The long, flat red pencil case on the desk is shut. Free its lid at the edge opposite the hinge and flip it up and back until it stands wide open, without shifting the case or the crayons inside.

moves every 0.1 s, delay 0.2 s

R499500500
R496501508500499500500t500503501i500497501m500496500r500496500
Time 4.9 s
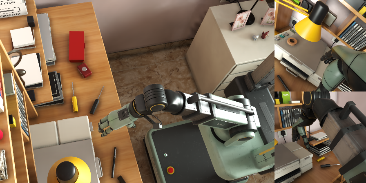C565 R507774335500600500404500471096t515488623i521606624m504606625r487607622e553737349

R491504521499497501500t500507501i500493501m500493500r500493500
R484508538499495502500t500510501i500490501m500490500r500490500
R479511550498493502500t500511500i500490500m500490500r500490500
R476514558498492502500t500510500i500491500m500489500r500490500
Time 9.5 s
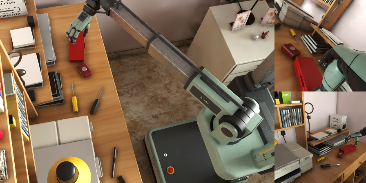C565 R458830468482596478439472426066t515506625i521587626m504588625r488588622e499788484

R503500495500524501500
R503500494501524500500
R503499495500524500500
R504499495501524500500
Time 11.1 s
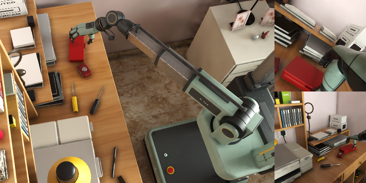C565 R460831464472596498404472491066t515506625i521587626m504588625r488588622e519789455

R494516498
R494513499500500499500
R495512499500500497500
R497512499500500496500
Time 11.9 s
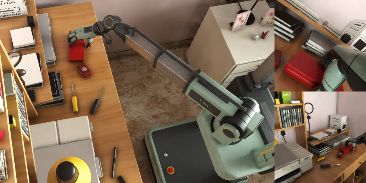C565 R458839464473596498404473492067t515506625i521588625m504589624r488588622e516797456

R497511499501500496500i500498500m500498503
hold
Rm500497503
R498511500i500498500
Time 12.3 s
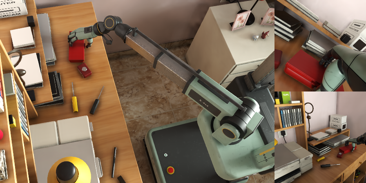C565 R458839464472596498404472492067t515506625i521588625m504589624r488588622e516797455

Rt500503500i500496500m500496502r500497500
Rt500504500i500494500m500495501r500495500
Rt500504500r500495500
Rt500504500r500495500
Rt500504500i500494501r500495500
Rt500499500r500495500
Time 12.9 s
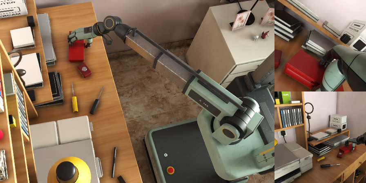C565 R457839464472596499404472492063t515510625i521588625m504588624r488583622e516797455

Ri500494500m500500501r500495500
R499511500i500495500r500495500
Rr500495500
R500511500i500494500
Ri500494500
R500511500
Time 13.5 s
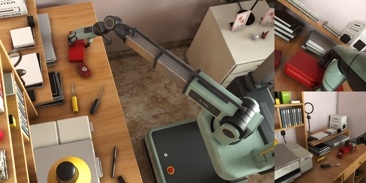C565 R458839464472596499404472492064t515509625i521588625m504588624r488579622e516797455

R501511500
Rr500498500
Rr500499500
Rt500502500i500497501r500503500
Rt500508499i500493500m500496501
R500511500t501514499i500490500m500494501
R500510500t501513499i500488500m500493501r500499500
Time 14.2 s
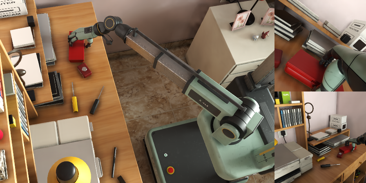C565 R458839464472596499404472492065t515510625i521590625m504590624r488581622e517797455

R501510500500500494500t501511499i500487500m500492501r500498500
R500509500500500492500t500511499m500491501
R500508500500499491500
R499507500501499490500
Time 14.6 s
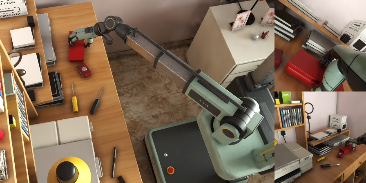C565 R458839464472596499404472492060t515516624i521590625m504591624r488582622e517797455

R499507499501499488500i500487500
R498506499501500486500
R498506499501500485500
R498507499501500487500
